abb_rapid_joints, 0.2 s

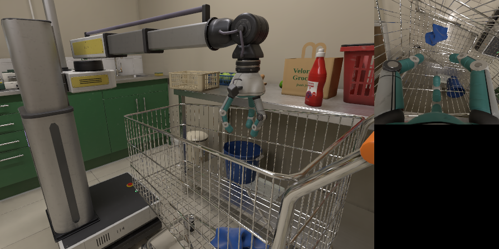R joints 82 232 232 0 -90 -157, 168 -896 921, 0 0 -100, 26 96 0, 59, tips 0 -38 147, 33 19 147, -33 19 146. Torso joints 688. Camera -302 -1211 1112, 61 73 -31, 76 -65 -3
MoveAbsJ [82.5,231.8,231.8,-0.1,-90.0,-157.1], vmax, fine, tool0;
g_MoveTo 59.1;
Set_thumb [0.0,-37.6,146.7];
Set_index [32.5,18.7,146.6];
Set_middle [-32.5,19.0,146.3];
Set_torso [687.5];

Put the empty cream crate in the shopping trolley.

g_MoveTo 58.8;
Set_thumb [0.0,-38.3,146.3];
Set_index [32.2,18.4,146.5];
Set_middle [-32.3,19.0,146.3];
Set_torso [715.4];
